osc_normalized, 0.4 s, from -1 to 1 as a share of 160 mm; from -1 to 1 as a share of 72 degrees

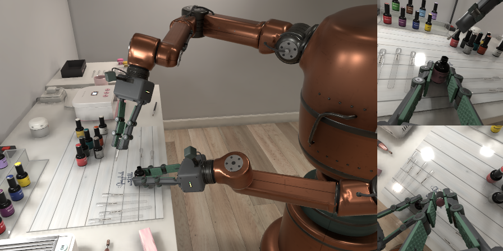R 593 -524 116, 49 6 -87, 11 -99 0, 16. L 590 -449 25, 41 -88 -24, -91 -42 0, 28. Camera 1014 41 532, -70 -54 -48, -61 79 0

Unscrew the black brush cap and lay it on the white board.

[-0.007, -0.194, -0.109, 0.026, -0.206, 0.007, 1.00, 0.000, -0.001, 0.000, 0.000, 0.000, 0.000, 1.00]
